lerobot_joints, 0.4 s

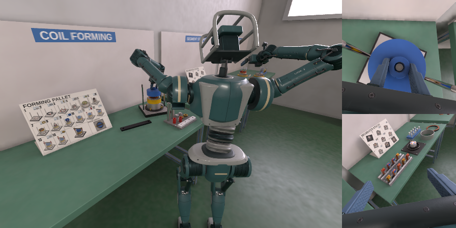R joints 33 138 -4 133 -78 34 48, 403 -320 444, 88 0 -47, 1 -100 0, 110. L joints -44 136 32 93 -89 57 74, 571 388 214, 41 28 -87, 56 -83 0, 39. Torso joints 364. Base. Camera -742 275 599, 90 -3 -43, -2 -100 2
{"right_j1.pos": 33.2, "right_j2.pos": 137.6, "right_j3.pos": -3.8, "right_j4.pos": 133.2, "right_j5.pos": -78.3, "right_j6.pos": 34.4, "right_j7.pos": 48.2, "right_grip.pos": 100, "left_j1.pos": -44.1, "left_j2.pos": 135.7, "left_j3.pos": 31.5, "left_j4.pos": 92.9, "left_j5.pos": -89.0, "left_j6.pos": 57.1, "left_j7.pos": 74.3, "left_grip.pos": 36, "t1.pos": 364.0, "forward.pos": 0.0, "left.pos": 0.0, "turn_left.pos": 0.0}

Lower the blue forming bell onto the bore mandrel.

{"right_j1.pos": 33.2, "right_j2.pos": 137.6, "right_j3.pos": -3.8, "right_j4.pos": 133.2, "right_j5.pos": -78.3, "right_j6.pos": 34.4, "right_j7.pos": 48.3, "right_grip.pos": 100, "left_j1.pos": -44.4, "left_j2.pos": 135.7, "left_j3.pos": 31.5, "left_j4.pos": 92.8, "left_j5.pos": -89.2, "left_j6.pos": 56.8, "left_j7.pos": 74.5, "left_grip.pos": 45, "t1.pos": 364.2, "forward.pos": 0.0, "left.pos": 0.0, "turn_left.pos": 0.0}
